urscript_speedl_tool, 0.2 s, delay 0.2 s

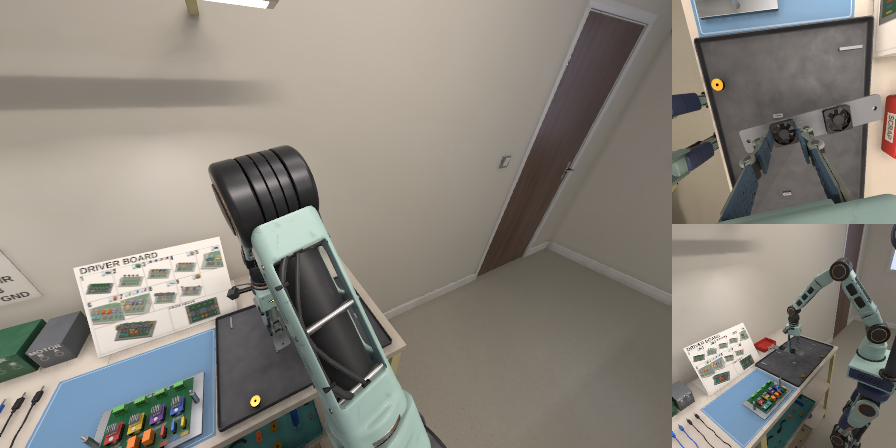R -195 624 446, 0 100 0, -57 0 82, 39. Base. Camera 742, 0 51 86, 100 0 0

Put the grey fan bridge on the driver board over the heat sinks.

speedl(in_tool([0.151, 0.018, -0.010, -0.01, 0.00, -0.74]), a=5)
rq_move(200)
set_base([0.000, 0.000, 0.00])
